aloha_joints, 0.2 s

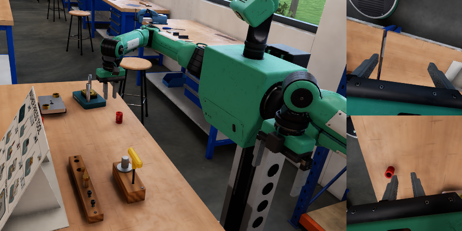R joints 112 85 -108 127 -86 92 -49, 412 -415 1035, 0 -1 -100, 100 2 0, 29. L joints 105 90 -73 132 -67 113 -133, 333 417 1172, 0 0 -100, 0 100 0, 110. Torso joints 656. Base. Camera 893 802 1592, -50 -75 -43, -85 51 11
[1.839, 1.570, -1.274, 2.304, -1.171, 1.980, -2.323, 1.00, 1.950, 1.484, -1.881, 2.223, -1.509, 1.610, -0.857, 0.26, 0.656, 0.000, 0.000, 0.000]

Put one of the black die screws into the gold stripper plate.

[1.841, 1.570, -1.272, 2.303, -1.167, 1.983, -2.323, 1.00, 1.970, 1.318, -1.939, 2.205, -1.481, 1.525, -0.734, 0.26, 0.655, 0.000, 0.000, 0.000]
